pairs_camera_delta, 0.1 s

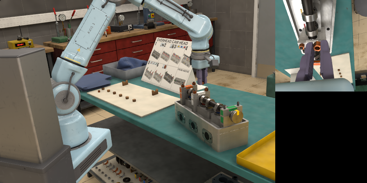R 237 -39 1070, 9 94 32, -86 24 -45, 12. Base. Camera 535, -9 -94 -32

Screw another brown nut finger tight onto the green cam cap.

position x=+34 y=+9 z=-36 rotation rx=-0.7 ry=-7.6 rz=-2.5 grip=-12 | base forward=+0 left=+0 turn_left=+0.0
